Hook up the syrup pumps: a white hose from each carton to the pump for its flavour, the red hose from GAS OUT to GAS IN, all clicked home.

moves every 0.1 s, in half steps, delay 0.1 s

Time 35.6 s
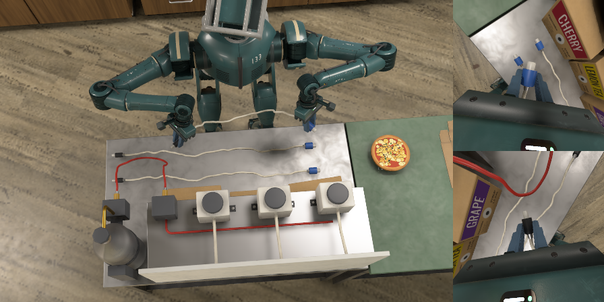C569 R448907413481594471428507570018e385865443 L565905425512593466430484431026e629857471

R522456475498468497500 L390514467494532506500e445476414
R522456475498468497500 L390516467494532506500e441482419
R527462472498468497500 L391516464494532506500e437490421
R531468467498470497500 L394518462494532506500e433498426
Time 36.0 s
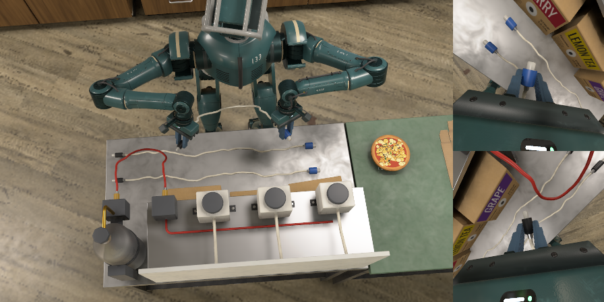C569 R453898408490594466414510551018e386862442 L542908418500592461416479450026e616852453

R538478458498470497500 L403526457494530506500e439508435
R545484451496468498500 L414534452496528505500e447518444
R554492446496468498500 L429548445496526505500e455530453
R558498441498468497500 L443560441496524505500e464540461
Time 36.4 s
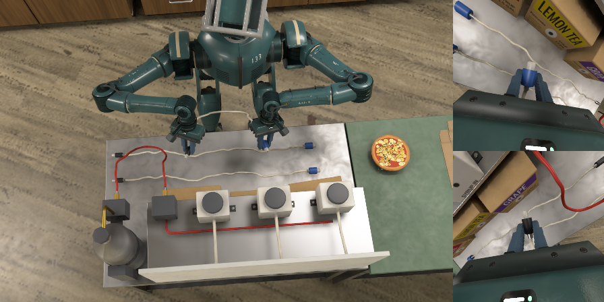C569 R462894398500593463405512530018e391861436 L523914409489591460408475469026e604855440

R558504438498468497500 L463574436496522505500e479552470
R558504438498468497500 L480582433496520505500e490554480
R557504439496470498500 L486580436496518505500
R553504444498472497500 L487570440497516502500
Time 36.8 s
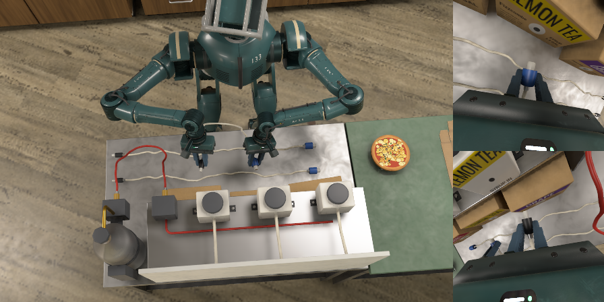C569 R474895385510593463401514508018e399862429 L517930396481589460406472483026e600866435

R545504456498478497500 L488556451497514502500
R537502465498484497500 L494546464498510501500
R527500476497488499500 L497532476498506501500
R516502483499492498500 L498518485498504501500
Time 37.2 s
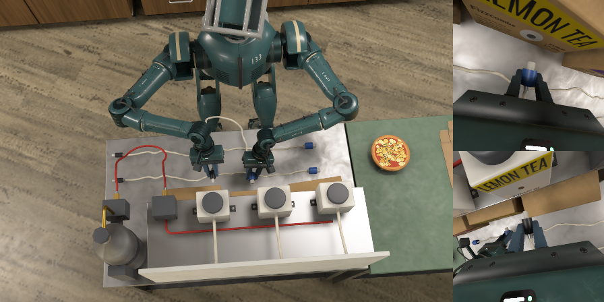C569 R482896377516592464401515494018e405863424 L515940388477589460405471491026e597872433

hold
hold
hold
hold
hold
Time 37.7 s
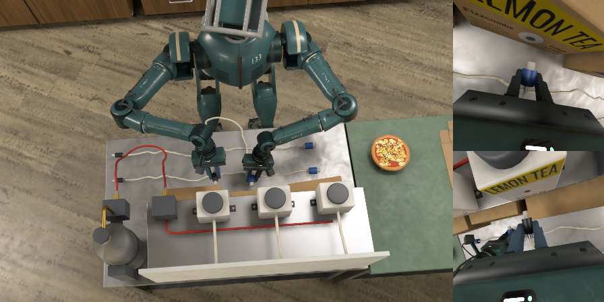C569 R483896377517592464402516493018e406863424 L515941387476588460405471492026e597873433

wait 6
L499500498
R499500494 L503500493
R496502486 L506500487
R494504478 L510500478
R490504473 L511502472
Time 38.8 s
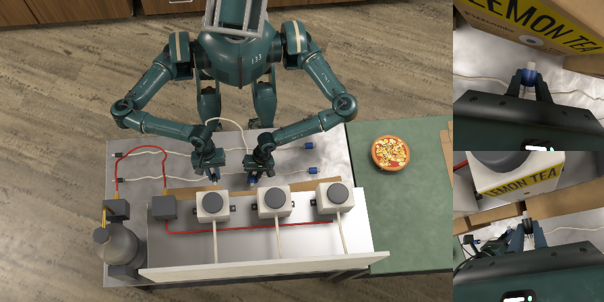C569 R482896375517592464402516493018e406864424 L516941385476588460405471492026e598873433

R490504473 L512502469
R494502475 L509502473e500496500
R497500483 L505500481
R498500489 L503500489
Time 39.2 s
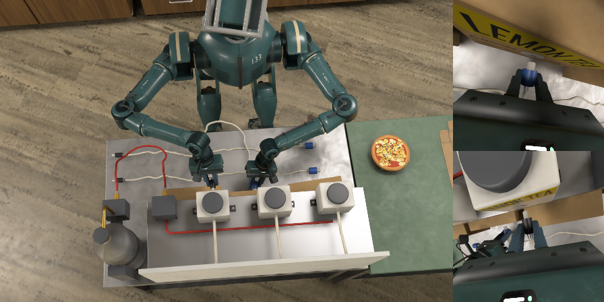C569 R481897369517592464402516493018e407864423 L518941379476588460405470492026e597873432

R500500496
hold
hold
hold
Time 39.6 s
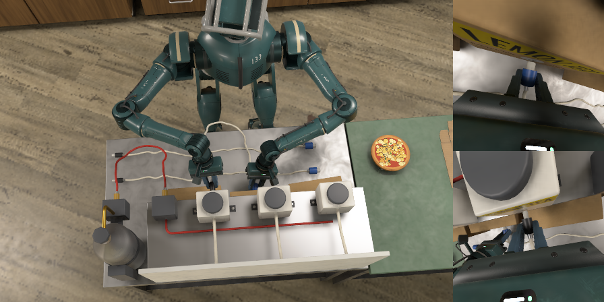C569 R481897368517592464402516493018e407864423 L518941378476588460405470492026e597873432

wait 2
R499498498 L501498497
R499498494 L500498493
R500498488 L501498486
R501500483 L502500480
R499500479 L501500476
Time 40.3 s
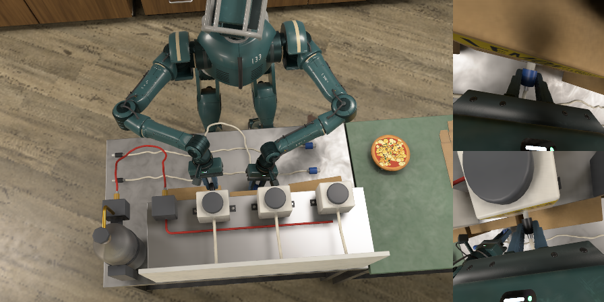C569 R481897367517592465402516493018e408864422 L519941376476589461405471492026e596874432

R499502475 L501498471
R500502477 L500498474
R500502474 L500498474
L501498478
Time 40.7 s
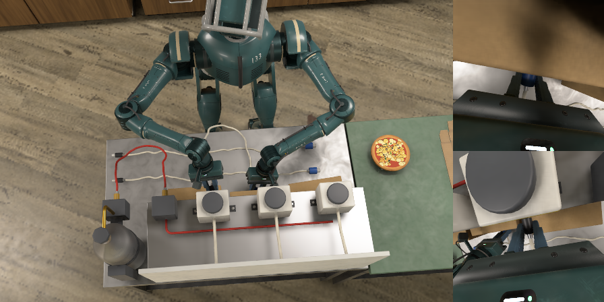C569 R481897364517592466401516493018e410864422 L519941374476589462405471492026e595874431

hold
hold
R501502486 L499498484
R500502488 L499498487
R499502494 L499498491
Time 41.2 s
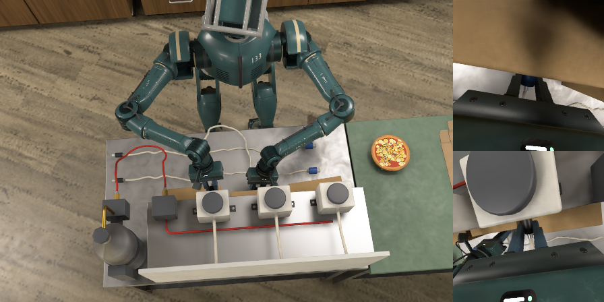C569 R481897364517592465401515493018e410864421 L519941374476589462405471492026e595874431

R499502498 L500498496
R498502501 L502498499
R499502503 L501498502
hold
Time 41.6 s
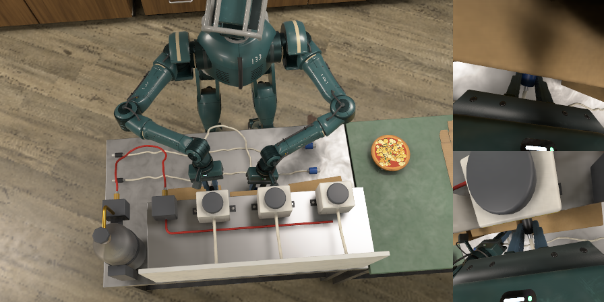C569 R481897364518592464402516493018e409865422 L519941374476589460405471492026e596874431

hold
R498502504501500502519 L501498502500500500518
hold
hold
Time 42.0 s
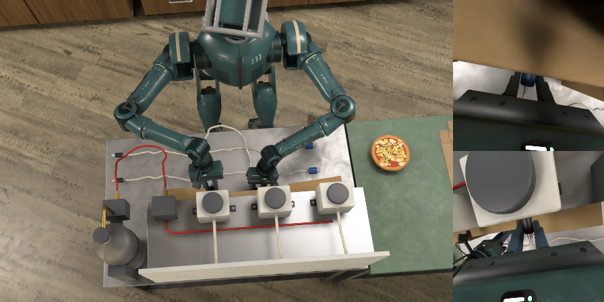C569 R481897365517592464401515493030e409865422 L519941374476589460405470492039e596874432

hold
hold
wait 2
R499496503 L499498503
R500492507 L500494504
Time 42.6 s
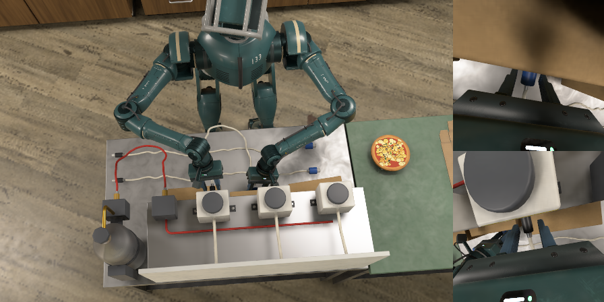C569 R481897365517592464401515493037e409864422 L519941374476589460405470492044e596874432

R497484514500502500500 L504486510
R495478522 L506480513
R490476534500508500500 L509476518500496500500e509478506
R487476548500514500500 L514474522501492497500
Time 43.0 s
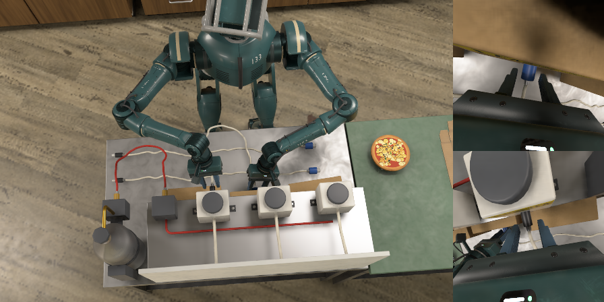C569 R479893370516592464401515495037e407863424 L520937377476588460405470491044e598872433

R482478563501520502500 L519474523501490497500
R477482573502524503500 L523476521503486498500
R472490581504530502500 L528480518505478497500
R468496585504536502500e475480525 L530484514505474497500
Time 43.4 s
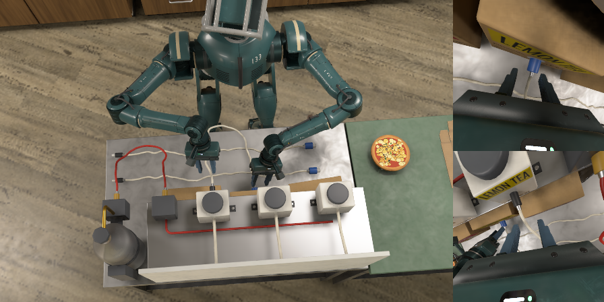C569 R475889384508592462402514512037e402860428 L525932381482590459406473481044e601868435

R469502587504538502500 L533488512504472495500
R472508588505538504500 L536490513504472495500
R468516585505538504500 L536490516504472495500
R463526581505540504500 L537490515505470497500
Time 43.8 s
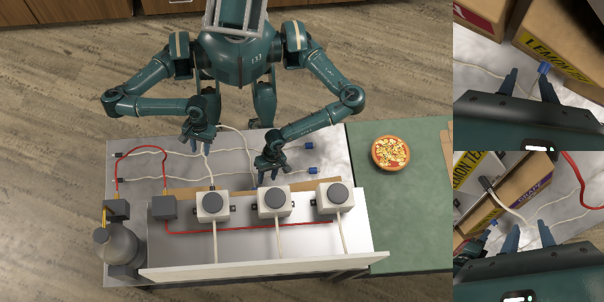C569 R468891402496593463408512539037e398857432 L532930384493591459411476461044e603865437

R459536575504540502500e480494522 L536490516505470497500
R458546566505538504500e478488525 L536490516506470494500
R456556555505538504500e479496523 L534490514506470494500
R455564542505538504500 L534490514504470495500
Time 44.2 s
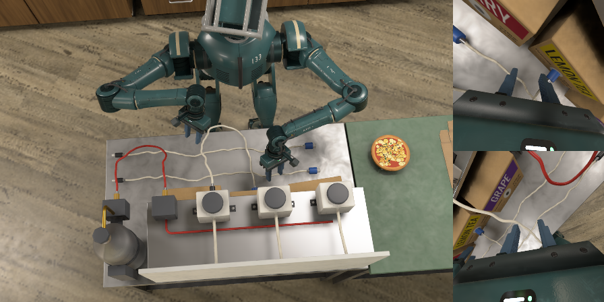C569 R459900416484594468423508563037e393856436 L539928387504593463421480442044e604863438

R455566530504540502500 L536488516505472497500
R453566519502540503500 L536488516505472497500e505484509
R452562513502538503500 L537488515504470495500
R444558509504538502500 L537494515506470494500
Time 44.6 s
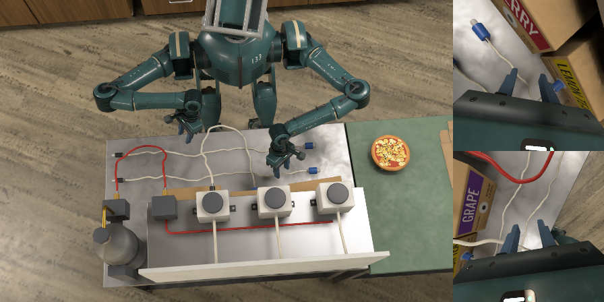C569 R451912420475594475440506580037e390860438 L546926390513594467433484428044e606861440

R435550509504538502500 L537498515506470494500
R426546513502538503500 L538502512504470495500
R414540517503538505500 L541506510504470495500
R405534521503536505500 L544510510505470497500
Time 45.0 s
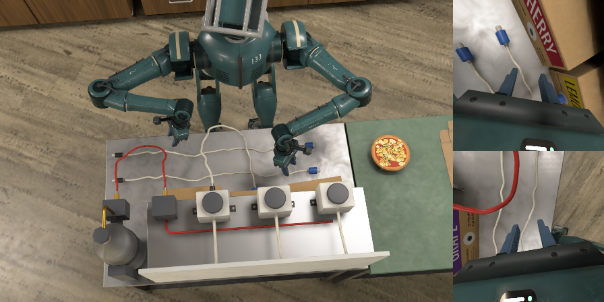C569 R434923423467593486468503595037e380870449 L555925393524594475452489413044e608860441

R398530530502534503500 L544514510507472496500
R397530535502532503500 L544514510506472494500
R400526531501528502500 L546514509504470495500e509504506
R401520519501522502500 L547516508504470495500e510500508
